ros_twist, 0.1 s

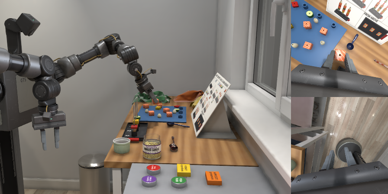R 400 -268 102, 0 0 -100, -71 -71 0, 32. L 599 408 139, 45 29 -84, 54 -84 0, 31. Base. Camera 1057 -1172 511, -30 93 -21, 95 31 0

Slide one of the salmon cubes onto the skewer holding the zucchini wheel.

right_twist: {linear: {x: 0.000, y: 0.000, z: 0.000}, angular: {x: 0.00, y: 0.00, z: 0.00}}
right_gripper: {position: 0.032}
left_twist: {linear: {x: -0.105, y: -0.155, z: 0.146}, angular: {x: 0.01, y: -0.03, z: -0.54}}
left_gripper: {position: 0.026}
cmd_vel: {linear: {x: 0.000, y: 0.000}, angular: {z: 0.00}}
